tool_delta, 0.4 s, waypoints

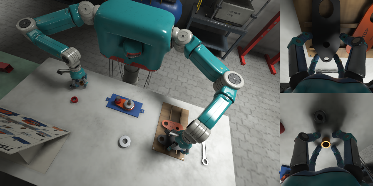R -287 688 516, 0 100 0, 50 0 86, 44, tips 0 -28 123, 28 0 123, 0 29 123, -29 0 123. L 283 672 157, 0 100 0, -48 0 88, 73, tips 0 50 123, 51 0 124, 0 -37 124, -37 0 124. Base. Camera 703, 11 82 56, 99 -13 0

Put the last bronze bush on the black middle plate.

R500500500500500500474t500515498i482500496m500482496r518500496 L506516433500500500483t500482499i477500497m500524492r523500493 B500500500
